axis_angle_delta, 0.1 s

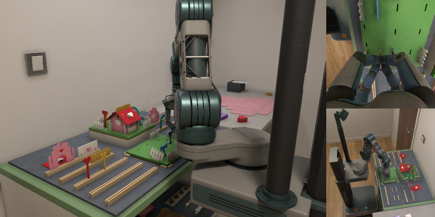R 371 -123 88, 1 0 -100, 70 -71 0, 4, tips 0 -12 156, 11 0 157, 0 12 156, -11 0 157. Base. Camera -152 761 470, 54 -80 -27, -83 -56 0

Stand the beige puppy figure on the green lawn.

position: -0.2 0.0 -0.4; rotation: 0.32 -0.65 -0.69 0.4; gripper: 0.0; thumb: 0.0 1.1 -0.7; index: -2.0 0.0 -1.3; middle: 0.0 -1.8 -1.2; ring: 1.9 0.0 -1.2
base: 0.0 0.0 0.0
